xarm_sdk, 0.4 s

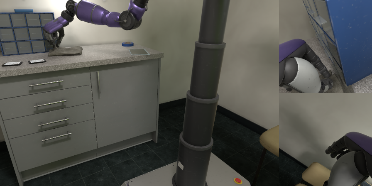R 660 78 1328, 0 0 -100, 100 0 0, 168, tips 26 -18 216, 37 182 218, 7 183 219, -22 184 213, -49 181 180. L -519 1074 975, 0 32 -95, 100 -7 -3, 0, tips 28 -70 215, 29 -97 217, 11 -79 109, -17 -75 98, -38 -73 89. Camera -663 -636 1231, 43 82 -39, 89 -46 0
right.set_servo_cartesian([659.9, 77.7, 1328.3, 180.0, 0.0, 90.0])
right.set_gripper_position(850)
right.move_thumb(26.2, -18.5, 216.2)
right.move_index(36.9, 182.4, 218.3)
right.move_middle(6.9, 183.1, 219.3)
right.move_ring(-21.9, 183.8, 212.8)
right.move_little(-49.1, 180.7, 180.0)
left.set_servo_cartesian([-518.7, 1074.3, 974.8, -178.4, -18.7, 85.8])
left.set_gripper_position(0)
left.move_thumb(27.9, -69.8, 214.9)
left.move_index(28.9, -97.2, 217.4)
left.move_middle(11.5, -78.7, 109.3)
left.move_ring(-17.3, -75.4, 98.0)
left.move_little(-38.4, -73.1, 88.9)

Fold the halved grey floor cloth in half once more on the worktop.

right.set_servo_cartesian([659.9, 77.6, 1328.3, 180.0, 0.0, 90.0])
left.set_servo_cartesian([-523.6, 1073.7, 974.8, -178.4, -18.7, 85.7])
left.move_thumb(29.6, -95.5, 204.9)
left.move_index(33.5, -70.2, 206.1)
left.move_middle(11.4, -78.6, 109.9)
left.move_ring(-17.6, -75.5, 97.9)
left.move_little(-37.6, -73.0, 88.9)
